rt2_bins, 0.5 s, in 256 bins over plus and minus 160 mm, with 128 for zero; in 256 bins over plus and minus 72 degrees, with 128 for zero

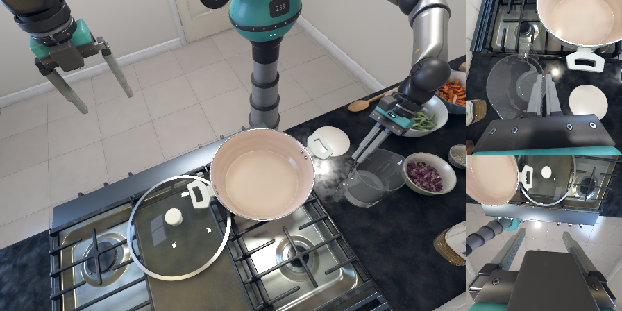R 297 -514 392, -1 0 -100, 0 -100 0, 80. L 534 -6 144, 15 -55 -82, -98 -18 -6, 5. Camera 733 -397 720, -52 14 -84, 40 91 -9

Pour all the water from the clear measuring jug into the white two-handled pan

0 128 128 128 128 128 128 0 128 128 139 128 128 128 255
